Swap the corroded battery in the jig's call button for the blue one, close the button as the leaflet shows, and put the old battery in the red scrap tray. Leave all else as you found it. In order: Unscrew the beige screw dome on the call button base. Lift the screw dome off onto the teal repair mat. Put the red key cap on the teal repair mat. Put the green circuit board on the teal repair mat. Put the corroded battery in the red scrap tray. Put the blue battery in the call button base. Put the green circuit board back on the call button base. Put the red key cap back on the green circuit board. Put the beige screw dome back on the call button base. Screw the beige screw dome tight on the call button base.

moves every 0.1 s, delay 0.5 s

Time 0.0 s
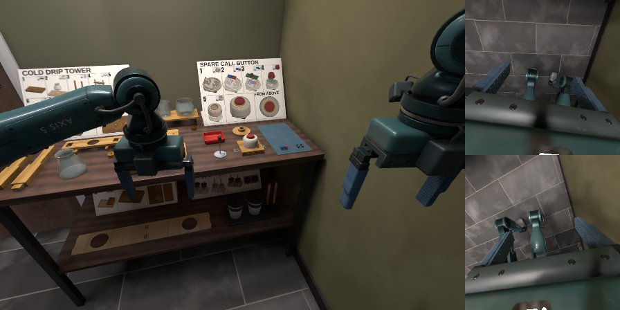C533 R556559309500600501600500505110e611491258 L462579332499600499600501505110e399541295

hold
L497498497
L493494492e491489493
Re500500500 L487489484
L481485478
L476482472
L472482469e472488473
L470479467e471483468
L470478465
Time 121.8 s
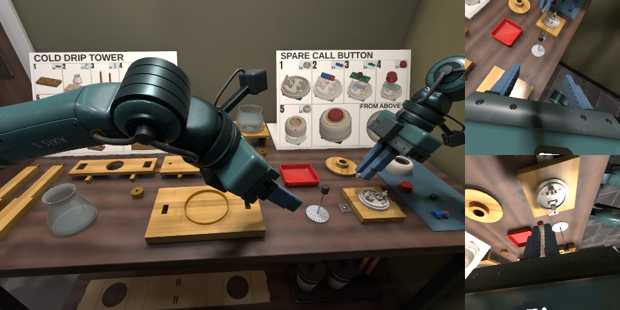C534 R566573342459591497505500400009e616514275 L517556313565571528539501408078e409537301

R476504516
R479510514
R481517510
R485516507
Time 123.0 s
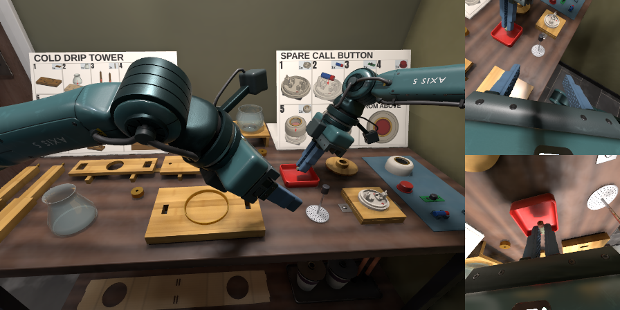C534 R542582357459591498505500400009e599513293 L517556313565571528539501408078e409537301

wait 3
R500501500
R499503501
R499505501
R498506502
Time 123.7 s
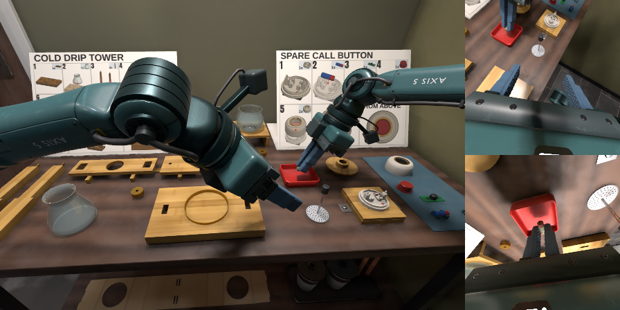C534 R543582357459591498505500400009e599514293 L517556313565571528539501408078e409537301

R499507501
R499507501
R500507500
R500507500
R500506499
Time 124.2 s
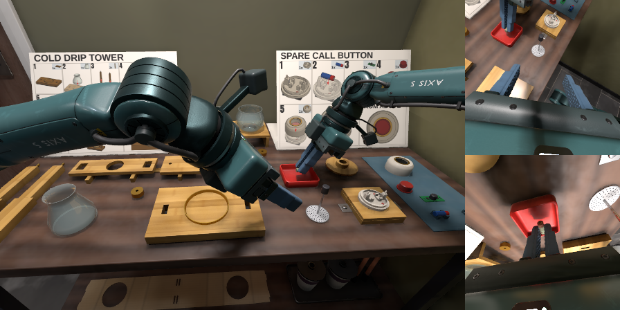C534 R542583357459591498505500400009e599514294 L517556313565571528539501408078e409537301

R500504500
hold
hold
hold
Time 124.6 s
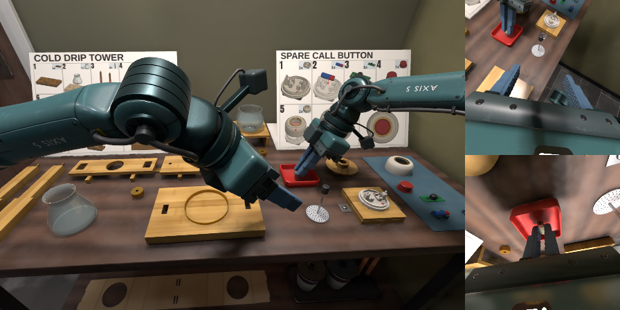C534 R542586357459591498505500400009e598515295 L517556313565571528539501408078e409537301

R500500500501500500515
R500500500500500500511
hold
R500500500500500500500
hold
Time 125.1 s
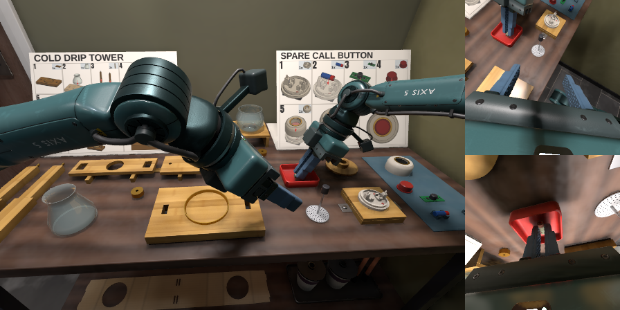C534 R542587357459591498505500400009e598516295 L517556313565571528539501408078e409537301

R500500500
hold
hold
R501493499
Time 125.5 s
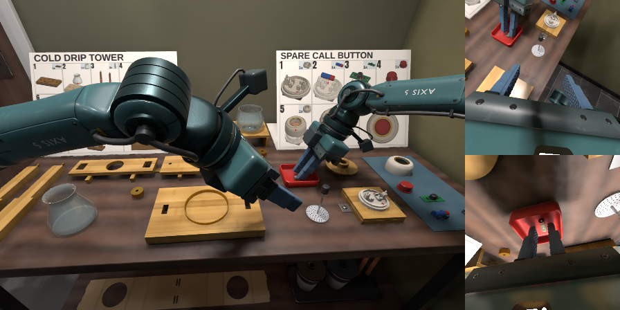C534 R542587357459591498505500400020e598516295 L517556313565571528539501408078e409537301

R502485498500501498500
R506476497500501497500e502489493
R511473495500500495500
R521478492500500492500
R529485489501500489500
R534494486501500488500
